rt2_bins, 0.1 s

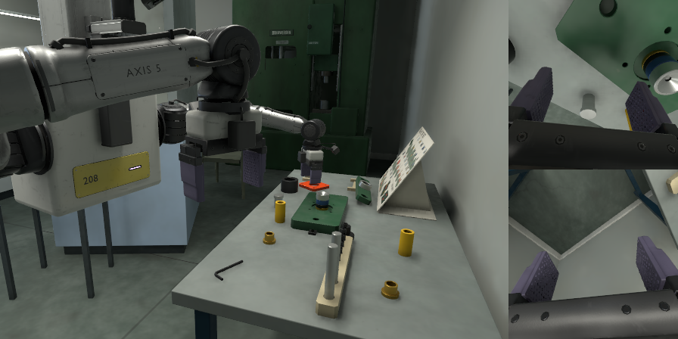R 503 -125 1139, 0 0 -100, 30 96 0, 94. L 316 659 932, 0 0 -100, 68 -73 0, 88. Base. Camera 791 -517 1288, -50 82 -26, 85 52 1

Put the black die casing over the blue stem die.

0 128 128 128 128 128 128 0 115 140 128 128 128 135 17 128 128 128
